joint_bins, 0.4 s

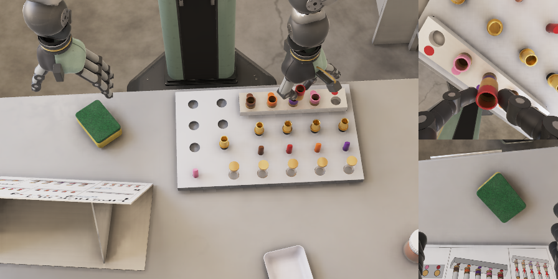R joints -34 142 36 124 -57 27 73, 450 -251 1076, 0 0 -100, 0 100 0, 126, tips 0 -75 145, 23 74 147, 0 74 147, -23 74 147. L joints 123 42 -125 124 -69 14 -67, 437 222 1004, -3 3 -100, 59 -81 -4, 17, tips 0 18 145, 23 -85 141, 0 -17 146, -23 -88 141. Torso joints 764. Base. Camera 1197 31 2255, -46 0 -89, 3 100 -2

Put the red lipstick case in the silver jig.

128 128 128 128 128 128 128 255 128 128 128 128 128 128 128 128 128 128 128 128 134 166 108 128 121 114 88 6 128 128 128 128 130 129 128 128 128 128 128 128 127 128 128 128
